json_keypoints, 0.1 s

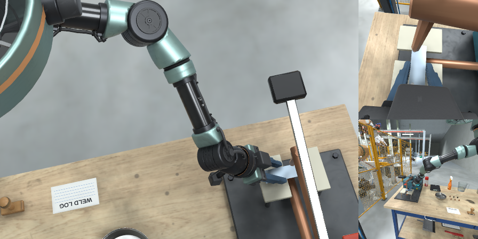R 567 -248 136, 60 0 -80, 0 -100 0, 31. Camera 374 -623 1318, -1 43 -90, 98 -19 -10
{"arm": {"points": [495.1, -248.3, 232.3, 567.1, -223.2, 136.3, 567.0, -273.7, 136.2]}}

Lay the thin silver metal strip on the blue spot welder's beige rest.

{"arm": {"points": [510.2, -249.5, 227.2, 582.3, -239.9, 131.2, 582.2, -259.9, 131.2]}}
